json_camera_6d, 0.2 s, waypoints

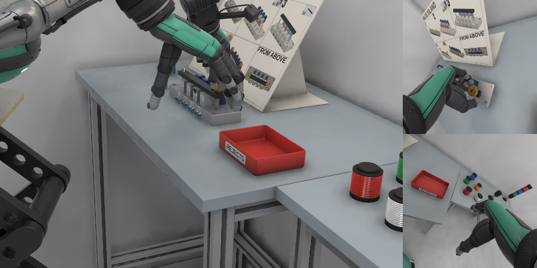R -12 -49 894, -2 93 37, 98 -5 17, 96, tips 15 -12 123, 21 106 124, 4 106 125, -13 107 122, -28 104 102. L 35 -115 1327, -2 93 36, -28 34 -90, 35, tips 15 -21 124, 24 -72 125, 7 -72 125, -10 -41 64, -22 -39 58. Camera 466, 2 -93 -36
{"right": {"position": [-0.012, -0.049, 0.894], "rotation": [-0.176, -0.365, 0.914, 0.984, -0.045, 0.172], "gripper": 0.096, "thumb": [0.015, -0.012, 0.123], "index": [0.021, 0.106, 0.124], "middle": [0.004, 0.106, 0.125], "ring": [-0.013, 0.107, 0.122], "little": [-0.028, 0.104, 0.102]}, "left": {"position": [0.035, -0.115, 1.327], "rotation": [0.960, 0.123, -0.252, -0.280, 0.340, -0.898], "gripper": 0.035, "thumb": [0.015, -0.021, 0.124], "index": [0.024, -0.072, 0.125], "middle": [0.007, -0.072, 0.125], "ring": [-0.010, -0.041, 0.064], "little": [-0.022, -0.039, 0.058]}}

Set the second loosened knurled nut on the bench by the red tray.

{"right": {"position": [-0.012, -0.049, 0.894], "rotation": [-0.176, -0.364, 0.915, 0.984, -0.045, 0.171], "gripper": 0.096, "thumb": [0.015, -0.012, 0.123], "index": [0.021, 0.106, 0.124], "middle": [0.004, 0.106, 0.125], "ring": [-0.013, 0.107, 0.122], "little": [-0.028, 0.104, 0.102]}, "left": {"position": [0.035, -0.115, 1.327], "rotation": [0.833, 0.220, -0.508, -0.553, 0.288, -0.782], "gripper": 0.035, "thumb": [0.015, -0.022, 0.124], "index": [0.024, -0.072, 0.125], "middle": [0.007, -0.072, 0.125], "ring": [-0.010, -0.041, 0.065], "little": [-0.021, -0.039, 0.059]}}
